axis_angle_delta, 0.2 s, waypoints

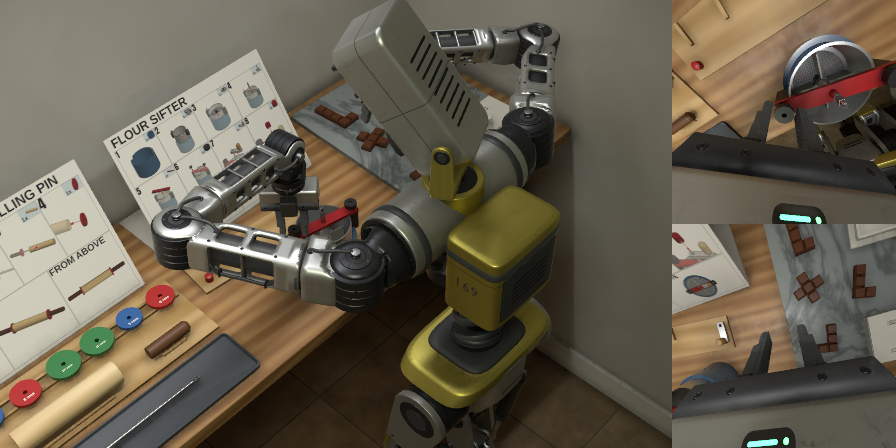R 465 -251 190, 34 -3 -94, -8 -100 0, 36. L 367 84 148, 0 0 -100, -72 -70 0, 32. Base. Camera -673 900 1475, 53 -47 -71, -71 -71 -6

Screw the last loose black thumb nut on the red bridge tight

right position: 0.0 0.0 0.1
left position: 0.0 0.0 0.0; rotation: 0.00 0.00 1.00 26.7
base: 0.0 0.0 0.0
